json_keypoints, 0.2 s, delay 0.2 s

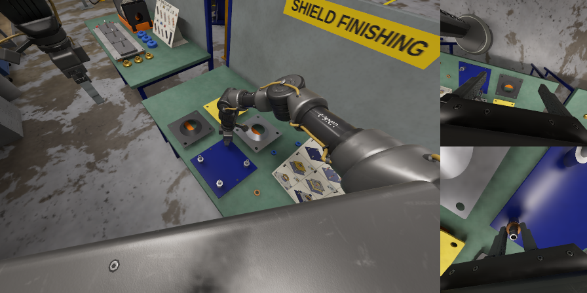R 588 -133 58, 0 0 -100, -98 18 0, 28. L 578 302 463, 0 0 -100, 86 50 0, 110. Base. Head -10 58. Camera 118 -12 772, 52 -9 -85, -17 -98 0
{"right": {"points": [587.7, -133.1, 177.7, 611.9, -136.9, 57.8, 564.2, -128.3, 57.6]}, "left": {"points": [577.9, 301.6, 583.0, 633.9, 334.3, 462.9, 521.5, 269.0, 463.1]}, "base": [0.0, 0.0, 0.000], "head": [-0.174, 1.012]}

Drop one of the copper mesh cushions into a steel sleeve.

{"right": {"points": [587.9, -133.0, 177.5, 618.9, -138.0, 57.5, 557.4, -127.0, 57.4]}, "left": {"points": [577.9, 301.3, 583.0, 633.9, 334.1, 462.9, 521.5, 268.8, 463.1]}}
